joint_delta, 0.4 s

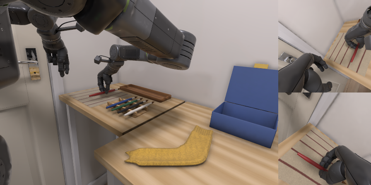R joints 54 56 -61 90 74 -50 -6, 532 -288 39, 1 0 -100, 83 56 0, 8, tips 15 33 124, 23 56 125, 6 57 125, -10 41 61, -21 40 55. L joints 90 -3 -93 94 53 -94 100, 431 -127 154, 0 0 -100, -100 -5 0, 38, tips 15 -21 124, 24 -73 125, 6 -73 125, -10 -40 66, -21 -39 60. Torso joints 328. Base. Camera -242 -285 273, 93 -22 -30, -22 -97 3

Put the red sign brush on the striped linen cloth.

R489491497485496514492492t501505499i500498499m500499499r500500500l500500500 L500500500500500500500501i500500500m500500500r500500500l500500500 B500500500
